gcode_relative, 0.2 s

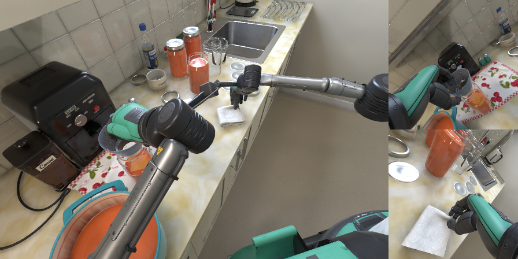R 632 52 39, -1 -1 -100, 98 -21 0, 9, tips 15 34 125, 21 60 125, 4 58 125, -12 58 122, -28 59 110. L 401 403 246, 27 24 -93, -71 -60 -36, 35, tips 15 -22 124, 21 -72 126, 4 -72 126, -12 -72 122, -28 -74 109. Camera 99 322 576, 64 -11 -76, -25 -97 -7

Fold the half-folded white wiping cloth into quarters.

T1 G91 G1 X0.9 Y-0.2 Z-0.2 A0.0 B0.0 C0.0 S0.0
T1 M100 (thumb) 0.0 1.6 0.2
T1 M100 (index) 0.0 -3.1 0.1
T1 M100 (middle) 0.0 -2.3 0.2
T1 M100 (ring) 0.0 -3.0 0.1
T1 M100 (little) -0.1 -3.6 0.1
